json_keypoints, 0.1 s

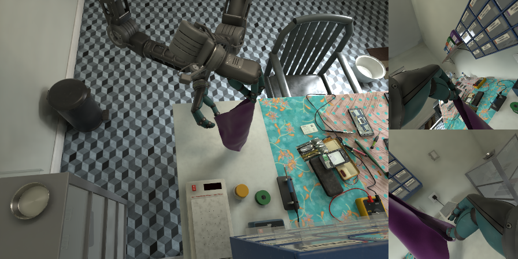R 524 99 147, 76 60 -25, 62 -78 0, 19, tips 15 30 124, 21 64 125, 4 64 125, -12 64 122. L 566 160 374, 21 50 -84, -36 -76 -54, 0, tips 14 -45 125, 22 -51 126, 2 -48 126, -12 -47 121. Base. Camera 861 -62 859, -40 10 -91, 10 99 7
{"right": {"points": [433.2, 27.2, 177.7, 512.2, 114.4, 147.1, 536.4, 83.9, 147.3], "thumb": [15.3, 30.1, 124.4], "index": [21.1, 63.9, 125.0], "middle": [4.0, 64.1, 125.0], "ring": [-12.3, 64.3, 121.9]}, "left": {"points": [541.4, 100.8, 474.7, 562.8, 152.8, 368.2, 570.0, 168.0, 379.0], "thumb": [14.0, -45.4, 124.7], "index": [22.3, -51.2, 126.0], "middle": [1.8, -48.2, 126.3], "ring": [-12.4, -46.7, 121.3]}, "base": [0.0, 0.0, 0.000]}

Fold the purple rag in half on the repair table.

{"right": {"points": [433.1, 26.9, 177.4, 512.0, 114.2, 146.8, 536.3, 83.5, 147.0], "thumb": [15.4, 29.4, 124.4], "index": [21.1, 64.0, 125.0], "middle": [4.1, 64.6, 125.0], "ring": [-12.3, 64.8, 121.9]}, "left": {"points": [541.4, 100.7, 474.8, 562.7, 152.5, 368.2, 570.1, 168.2, 379.2], "thumb": [18.0, -75.2, 110.3], "index": [18.7, -31.0, 116.3], "middle": [4.8, -38.3, 120.8]}}
